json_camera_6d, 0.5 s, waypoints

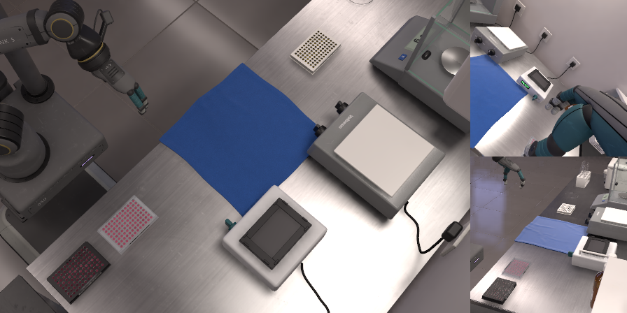R -219 -126 1230, 4 36 93, 74 62 -27, 60, tips 13 4 105, 18 76 106, 3 78 105. Camera 2295, 1 -39 -92
{"arm": {"position": [-0.219, -0.126, 1.230], "rotation": [0.674, -0.698, 0.242, 0.738, 0.619, -0.269], "gripper": 0.060, "thumb": [0.013, 0.004, 0.105], "index": [0.018, 0.076, 0.106], "middle": [0.003, 0.078, 0.105]}}

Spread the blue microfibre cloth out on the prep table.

{"arm": {"position": [-0.032, -0.096, 1.318], "rotation": [0.643, -0.766, -0.007, 0.726, 0.612, -0.315], "gripper": 0.062, "thumb": [0.013, 0.002, 0.105], "index": [0.018, 0.077, 0.106], "middle": [0.003, 0.077, 0.105]}}
